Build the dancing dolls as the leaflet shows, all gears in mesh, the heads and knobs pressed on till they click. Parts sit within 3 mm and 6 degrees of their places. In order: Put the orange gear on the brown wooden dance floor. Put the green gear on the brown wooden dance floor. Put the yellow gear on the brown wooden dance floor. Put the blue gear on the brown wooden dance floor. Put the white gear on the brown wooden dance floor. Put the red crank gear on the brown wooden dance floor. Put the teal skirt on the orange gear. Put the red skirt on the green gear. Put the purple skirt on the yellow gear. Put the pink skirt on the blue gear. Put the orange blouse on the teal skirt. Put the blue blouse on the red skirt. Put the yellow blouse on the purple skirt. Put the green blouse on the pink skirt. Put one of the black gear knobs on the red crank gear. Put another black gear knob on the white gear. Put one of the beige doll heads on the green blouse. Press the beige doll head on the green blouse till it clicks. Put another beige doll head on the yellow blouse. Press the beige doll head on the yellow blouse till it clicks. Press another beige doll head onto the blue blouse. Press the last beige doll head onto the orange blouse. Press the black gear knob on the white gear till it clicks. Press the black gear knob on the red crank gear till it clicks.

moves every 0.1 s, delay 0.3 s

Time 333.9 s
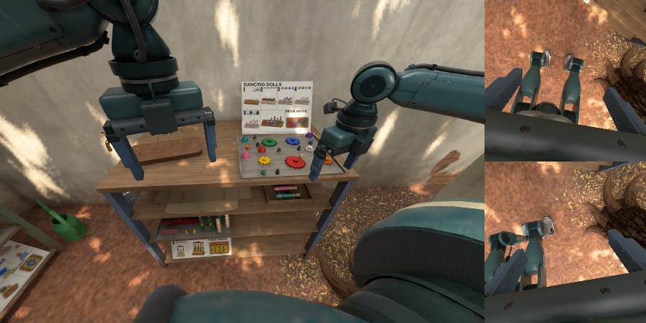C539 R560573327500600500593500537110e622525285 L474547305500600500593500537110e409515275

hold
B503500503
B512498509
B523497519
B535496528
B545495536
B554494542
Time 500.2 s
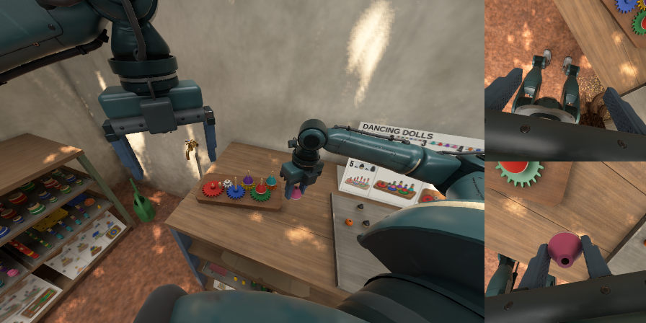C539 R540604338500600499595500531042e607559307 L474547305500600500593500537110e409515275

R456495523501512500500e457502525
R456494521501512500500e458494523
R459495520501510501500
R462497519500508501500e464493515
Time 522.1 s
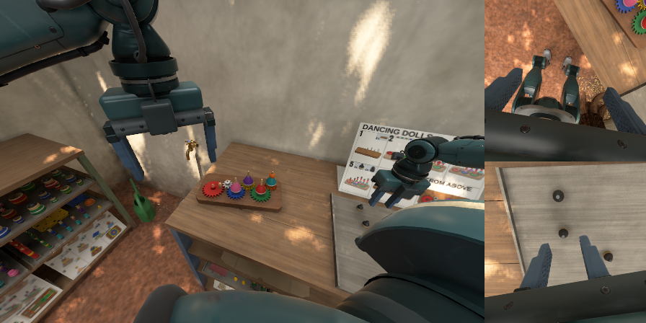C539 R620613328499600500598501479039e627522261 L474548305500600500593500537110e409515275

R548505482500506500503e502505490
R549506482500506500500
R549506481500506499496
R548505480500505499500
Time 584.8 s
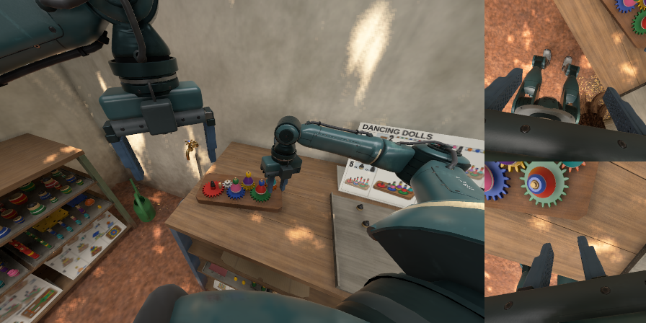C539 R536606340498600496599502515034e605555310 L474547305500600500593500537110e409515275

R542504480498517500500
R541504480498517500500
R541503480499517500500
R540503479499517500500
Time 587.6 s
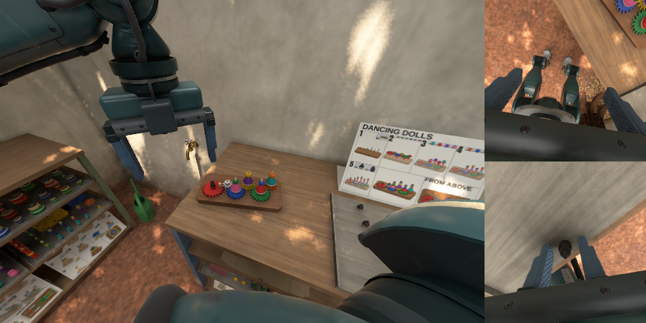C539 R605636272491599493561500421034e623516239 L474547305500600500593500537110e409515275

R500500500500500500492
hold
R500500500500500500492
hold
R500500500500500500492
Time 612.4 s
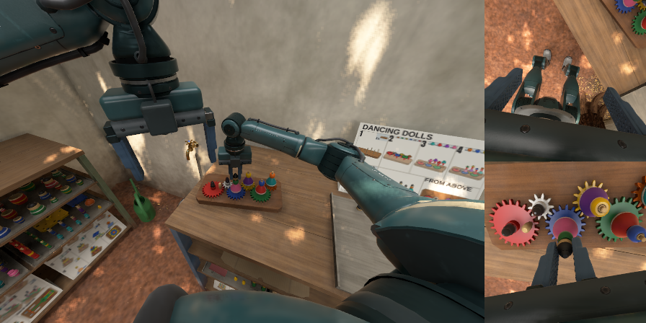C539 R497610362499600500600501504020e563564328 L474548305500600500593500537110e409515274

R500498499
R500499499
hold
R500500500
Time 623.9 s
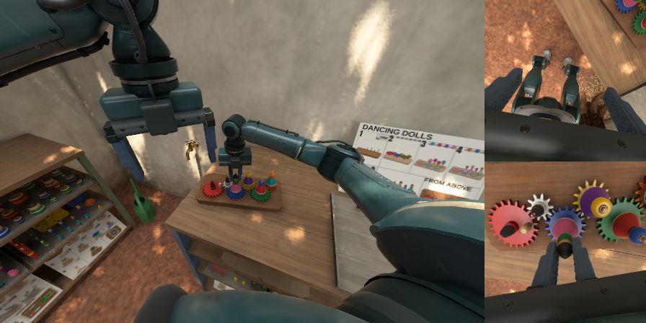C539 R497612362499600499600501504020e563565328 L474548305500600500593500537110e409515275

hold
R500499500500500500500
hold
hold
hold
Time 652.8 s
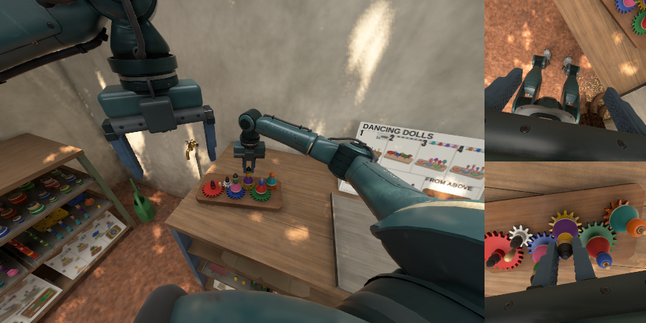C539 R510611371500600500600500496020e570564327 L474547305500600500593500537110e409514274

hold
hold
hold
hold
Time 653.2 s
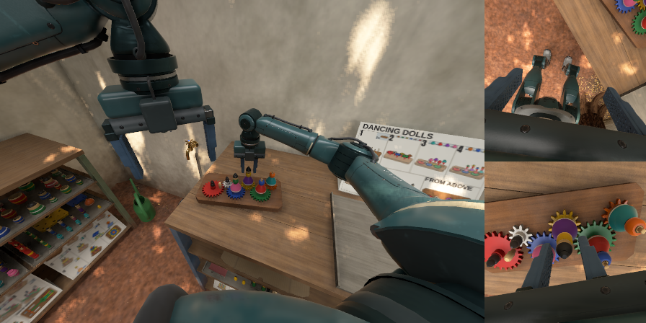C539 R510611371500600499600500495036e570563327 L474547305500600500593500537110e409514275

hold
hold
R500499500
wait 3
R500497500
R500493500
R501486500
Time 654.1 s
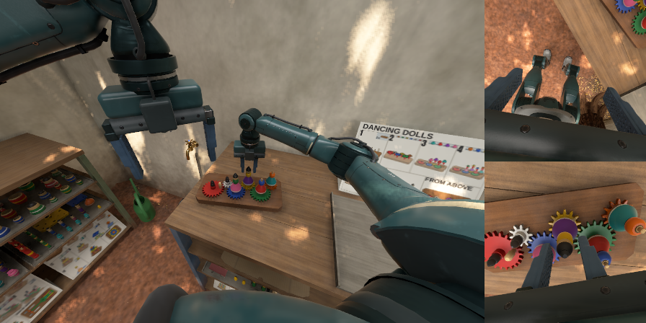C539 R510610371500600499600500495036e570563327 L474547305500600500593500537110e409515275

R502481500
R503480498
R506483496
R514489492
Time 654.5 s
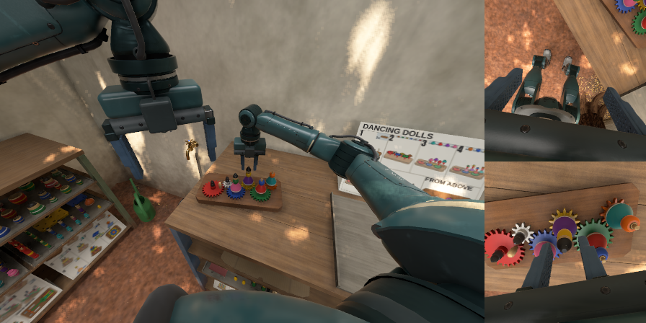C539 R510605371500600500600500495036e570561328 L474547305500600500593500537110e409515275

R521495487
R529500482500501500500e533498489
R536501480500502500500
R542502477499502500500
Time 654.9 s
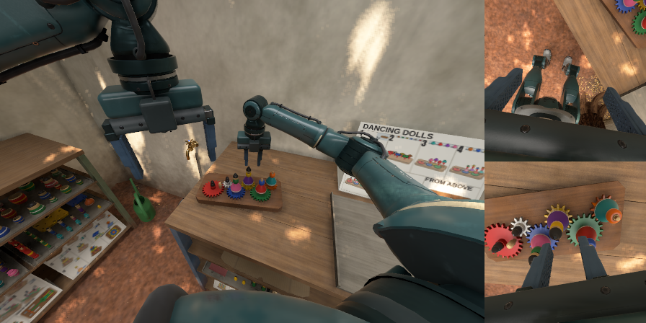C539 R514600369500600500600500495036e573560327 L474547305500600500593500537110e409514275

R544501476499503500500
R546501476499503500500
R546501477500503500500
R545502477500503500500
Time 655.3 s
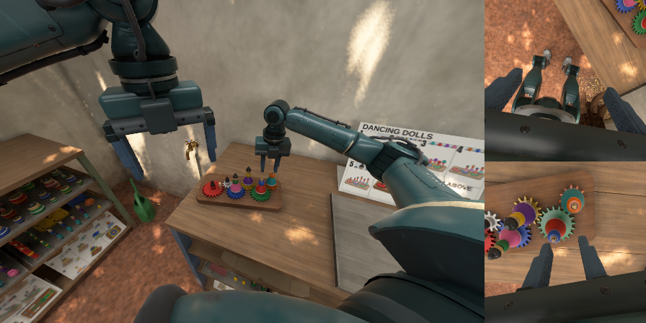C539 R532601358500600500600500492036e594559318 L474547305500600500593500537110e409515275

R543502476499503500500
R544503475499503500500
R545504475500504500500
R545507475500504499500
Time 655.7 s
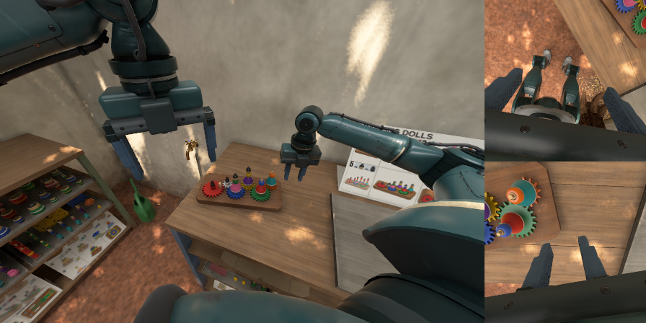C539 R549601349499600500599501488036e608555307 L474547305500600500593500537110e409515275

R544508475499504499500
R544508476499503500500
R544508477500503500500
R543508479500504500500e508472461
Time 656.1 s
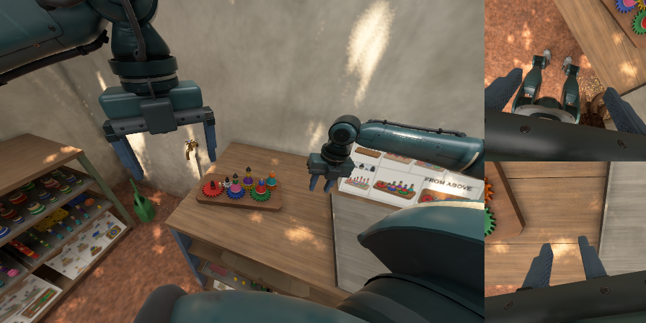C539 R570604337500600500598500482036e624540285 L474547305500600500593500537110e409515275

R543509480500504500500
R542509479500503500500
R542510477499503500500
R543510476500503500500
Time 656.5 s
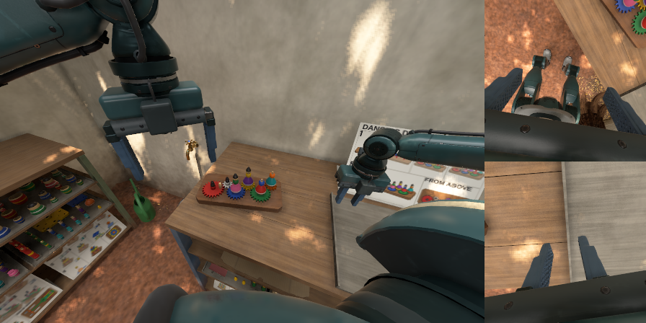C539 R589608327499600500597501477036e627527267 L474548305500600500593500537110e409515275

R544510475500503500500
R544509475500503499500e497489473
R543509475
R540510478500502500500
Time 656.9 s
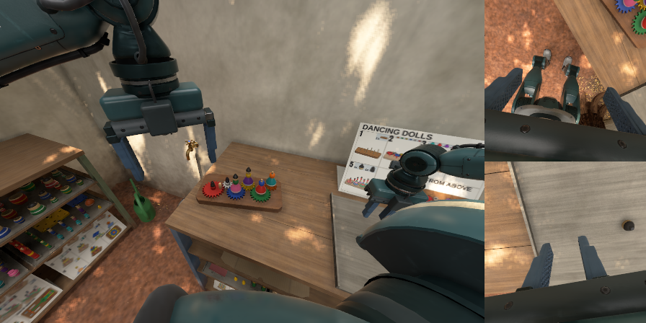C539 R605612318499600500596501473036e626520258 L474548305500600500593500537110e409515275

R537513482
R529518486
R519523490
R510527494
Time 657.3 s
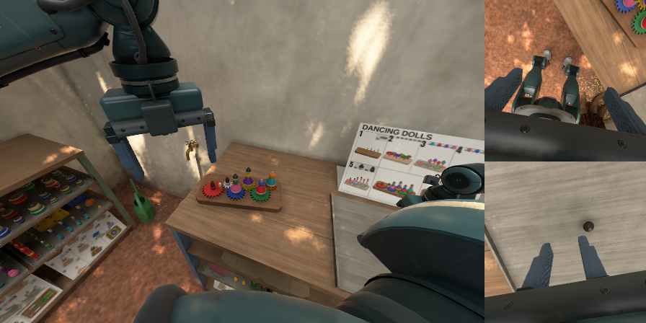C539 R624617307499600500595501470036e625517247 L474548305500600500593500537110e409515275

R504527497
R500522499
R500518500
R500515500
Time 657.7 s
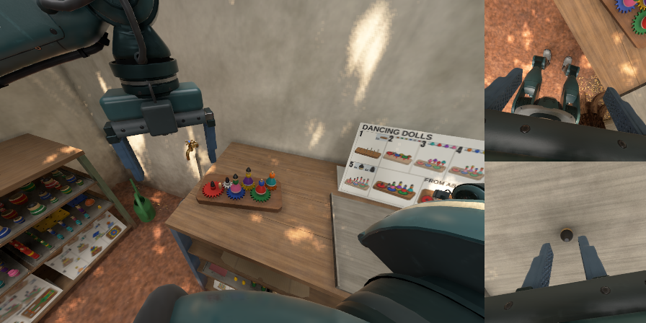C539 R630628303499600500595501470036e626520250 L474548305500600500593500537110e409515275

R500514500
R500510501
R500507500
hold
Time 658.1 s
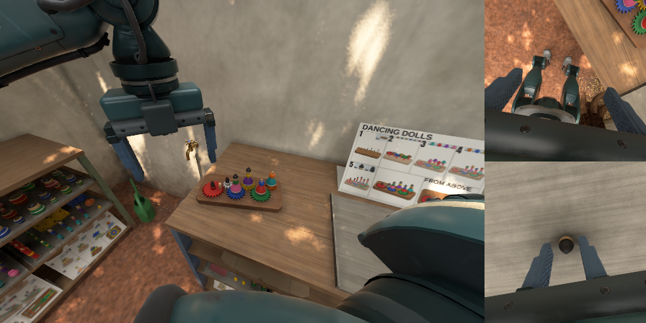C539 R630634303499600500595501470036e627523253 L474548305500600500593500537110e409515275

R500501500
hold
R500500500500500500465
hold
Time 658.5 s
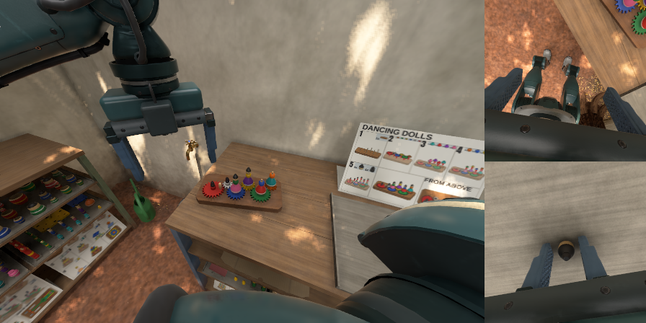C539 R630637303500600500595500470036e627524255 L474548305500600500593500537110e409515275

hold
hold
hold
hold
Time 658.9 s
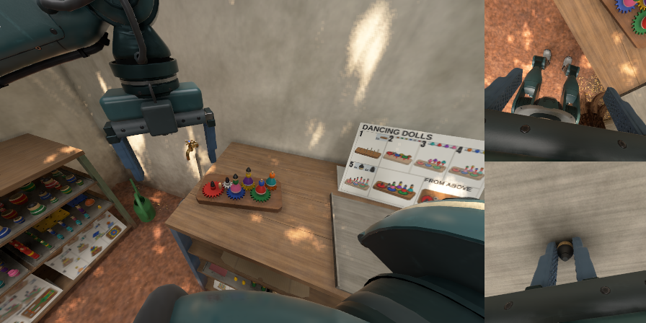C539 R630637304500600500595500470020e627524255 L474548305500600500593500537110e409515275

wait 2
R500497500
R500492500e499499493
R500485500500499500500
R500478500500498500500
R499472500500497500500
R497467501500497500500
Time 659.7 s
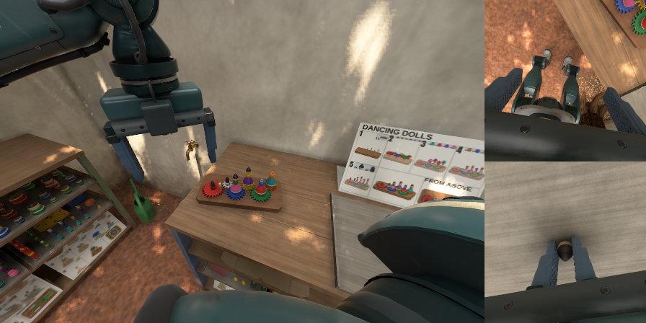C539 R630635303500600500595500470020e627523254 L474548305500600500593500537110e409515275

R491467504499496500500
R484470508499496500500
R475478514500495500500
R468484518500494500500e502502507
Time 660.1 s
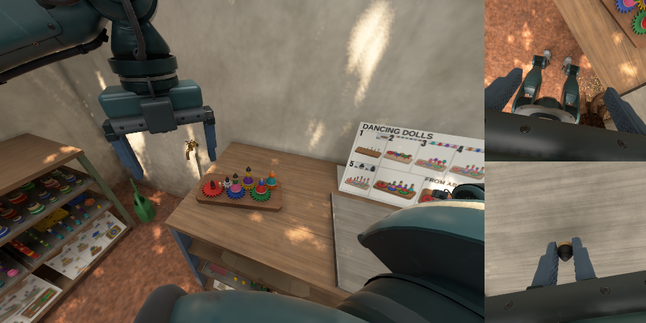C539 R629621304500600500596500474020e625517246 L474547305500600500593500537110e409515275

R463488522500494501500
R460489525500493501500
R459490525500492500500
R457490524500492500500
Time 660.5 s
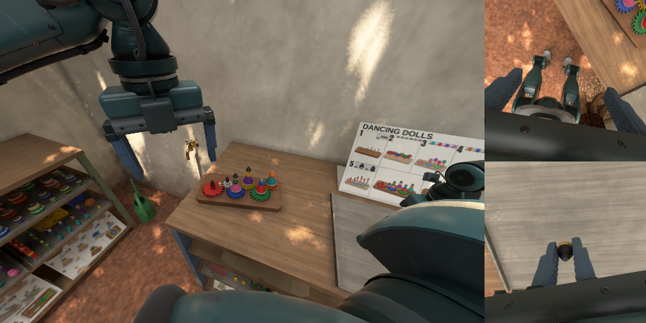C539 R617612310500600500598500482020e625517249 L474547305500600500593500537110e409515275

R456490524500492500500
R455490524500492501500
R456491523500492501500
R456491522501492500500
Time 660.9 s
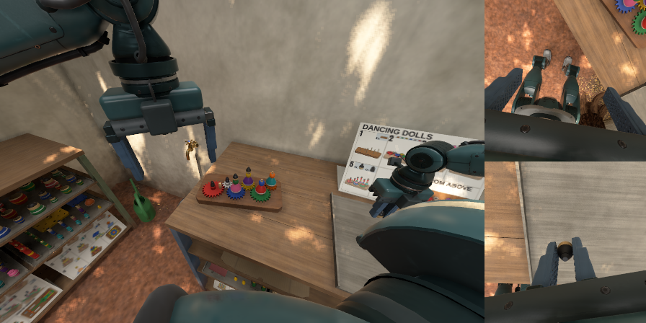C539 R600608321500600499600500493020e627522261 L474548305500600500593500537110e409515275

R456492522500492500500
R455494524500492500500
R456495523500492500500
R455495521501492500500
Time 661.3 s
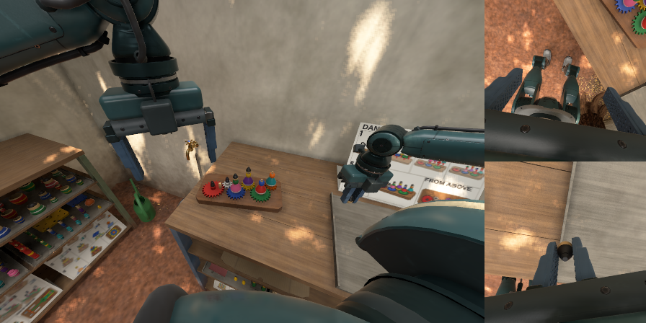C539 R583604330500600500600500503020e627530272 L474547305500600500593500537110e409515275

R455495520501492501500
R456496520500493501500
R457498519500493500500e467523538
R456499519500493500500
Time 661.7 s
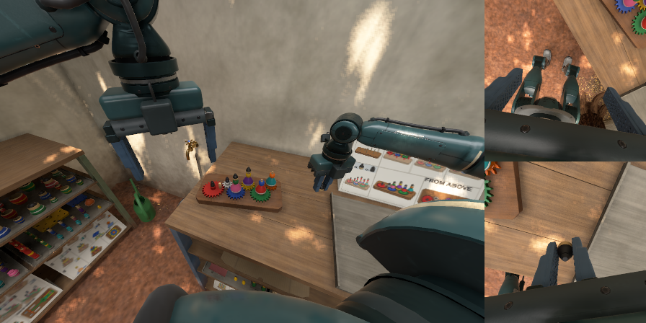C539 R564602340500600500599500515020e621545291 L474547305500600500593500537110e409515275

R456499519501494500500
R459500518500495500500
R463500517500496500500
R466501515501497500500
